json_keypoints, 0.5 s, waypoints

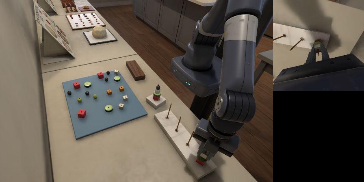R 373 414 85, 0 0 -100, -48 88 0, 20. Base. Camera 714 554 590, -35 -66 -66, -90 43 5
{"arm": {"points": [373.3, 414.2, 205.2, 382.8, 396.9, 85.2, 363.9, 431.6, 85.2]}, "base": [0.0, 0.0, 0.000]}

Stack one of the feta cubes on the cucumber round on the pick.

{"arm": {"points": [372.9, 414.1, 200.3, 381.8, 398.0, 80.3, 364.2, 430.2, 80.3]}}
